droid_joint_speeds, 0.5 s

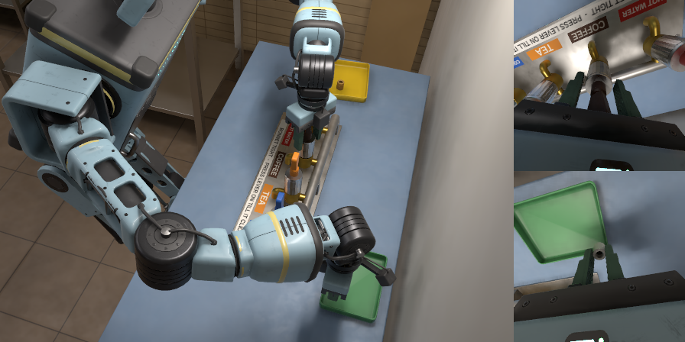R joints 114 42 -95 74 90 -83 35, 605 -318 75, 0 0 -100, -6 -100 0, 19. L joints 121 17 -96 97 -86 85 -138, 475 24 125, 0 0 -100, 60 80 0, 48. Torso joints 407. Base. Camera 573 -822 1033, -16 61 -77, 97 26 0

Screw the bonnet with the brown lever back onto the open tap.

[-0.02, -0.01, -0.01, -0.01, 0.00, 0.01, -0.01, 0.91, 0.04, -0.01, -0.07, 0.00, 0.03, -0.06, 2.08, 0.56, 0.006, 0.000, 0.000, 0.000]
